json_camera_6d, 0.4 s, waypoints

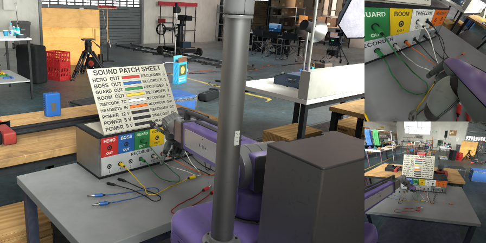R -61 163 1698, -32 89 32, 49 -14 86, 49, tips 15 1 122, 15 94 121, 6 36 87, -9 31 78, -19 32 71. Base. Camera 751, 4 -96 -28
{"arm": {"position": [-0.061, 0.163, 1.698], "rotation": [-0.813, -0.434, 0.388, 0.485, -0.138, 0.864], "gripper": 0.049, "thumb": [0.015, 0.001, 0.122], "index": [0.015, 0.094, 0.121], "middle": [0.006, 0.036, 0.087], "ring": [-0.009, 0.031, 0.078], "little": [-0.019, 0.032, 0.071]}, "base": [0.000, 0.000, 0.000]}

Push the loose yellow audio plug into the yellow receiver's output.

{"arm": {"position": [-0.043, 0.168, 1.707], "rotation": [-0.630, -0.498, 0.596, 0.727, -0.109, 0.678], "gripper": 0.025, "thumb": [0.016, 0.018, 0.106], "index": [0.017, 0.076, 0.105], "middle": [0.006, 0.036, 0.087], "ring": [-0.009, 0.030, 0.077], "little": [-0.018, 0.031, 0.070]}, "base": [0.000, 0.000, 0.000]}
